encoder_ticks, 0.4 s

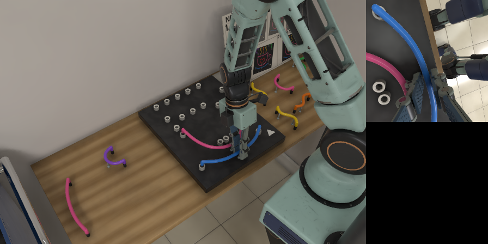R joints -8 36 -17 133 21 28 71, 304 -32 823, -24 3 -97, -96 13 24, 17. Torso joints 378. Base. Camera -51 547 1695, 48 -46 -75, -69 -72 0
1952,2456,1859,3560,2292,2367,2853,17,378,0,0,2048

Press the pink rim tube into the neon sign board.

1917,2397,1819,3552,2257,2435,2885,17,378,0,0,2048
